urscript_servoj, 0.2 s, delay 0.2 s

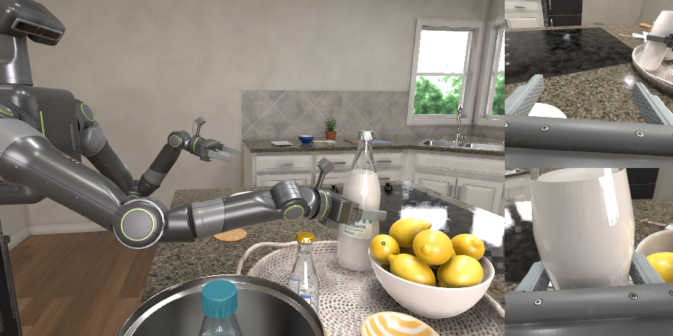R joints 54 16 45 -137 24 -28, 884 -243 1064, 96 21 -21, 21 -98 0, 81. L joints 23 18 122 33 -64 -2, 613 184 1126, 88 -42 -21, -43 -90 0, 110. Torso joints 754. Camera 519 -894 1308, 15 97 -21, 99 -15 0
servoj([0.9473, 0.2771, 0.7937, -2.3931, 0.4183, -0.4844]) # right
rq_move(66) # right
servoj([0.3967, 0.3168, 2.1356, 0.5677, -1.1111, -0.0347]) # left
rq_move(0) # left
set_torso([0.754])

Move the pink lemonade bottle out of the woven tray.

servoj([0.9468, 0.2840, 0.8420, -2.4456, 0.4548, -0.4180]) # right
rq_move(89) # right
servoj([0.3917, 0.3211, 2.1462, 0.5683, -1.1121, -0.0293]) # left
